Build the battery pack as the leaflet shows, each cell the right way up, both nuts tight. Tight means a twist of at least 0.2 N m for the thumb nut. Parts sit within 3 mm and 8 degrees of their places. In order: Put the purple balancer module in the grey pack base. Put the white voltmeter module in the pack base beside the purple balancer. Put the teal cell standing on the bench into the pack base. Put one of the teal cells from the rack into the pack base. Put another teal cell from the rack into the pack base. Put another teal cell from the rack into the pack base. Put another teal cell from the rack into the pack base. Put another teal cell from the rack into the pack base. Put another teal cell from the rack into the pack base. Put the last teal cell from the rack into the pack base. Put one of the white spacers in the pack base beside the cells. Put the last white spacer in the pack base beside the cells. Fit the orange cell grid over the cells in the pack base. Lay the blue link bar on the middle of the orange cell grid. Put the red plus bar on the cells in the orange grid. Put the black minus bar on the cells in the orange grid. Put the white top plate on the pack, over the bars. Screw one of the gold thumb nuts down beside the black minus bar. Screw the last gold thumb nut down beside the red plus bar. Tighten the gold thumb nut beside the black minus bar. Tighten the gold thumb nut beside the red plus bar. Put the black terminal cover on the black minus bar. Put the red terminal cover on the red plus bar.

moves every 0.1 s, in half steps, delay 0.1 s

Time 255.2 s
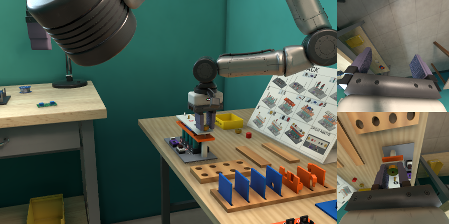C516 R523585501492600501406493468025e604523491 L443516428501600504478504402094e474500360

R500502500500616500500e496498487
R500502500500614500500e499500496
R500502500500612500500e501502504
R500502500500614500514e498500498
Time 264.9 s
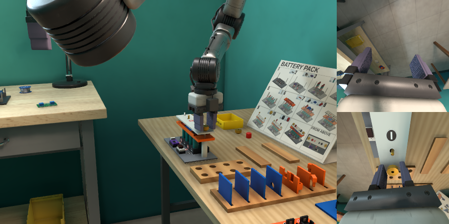C516 R527586511508600501585493552033e553507576 L443516428501600504478504402094e474500360

R500500500500480498500
R500500500500568500500
R500500498500610500500
R500500498500618500491e549518487
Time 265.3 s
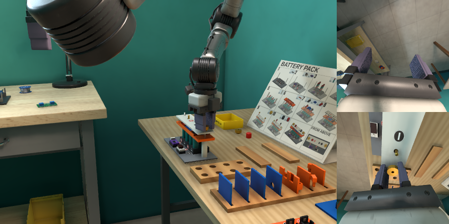C516 R527586511508600502581492558025e551506576 L443516428501600504478504403094e474500360

R500500498500620500500
R500500498500618500500
R500500498500618500500
R500500498500620500500
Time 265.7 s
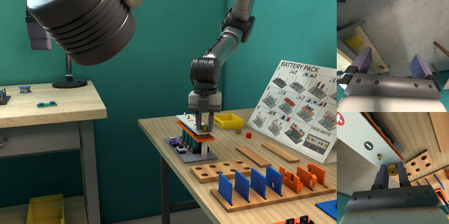C516 R531586508506600494594492466025e562510573 L443516428501600504478504402094e474500360

R500500498500620500500
R500500498500618500500
R500500498500620500500
R500500498500620500500e557520460
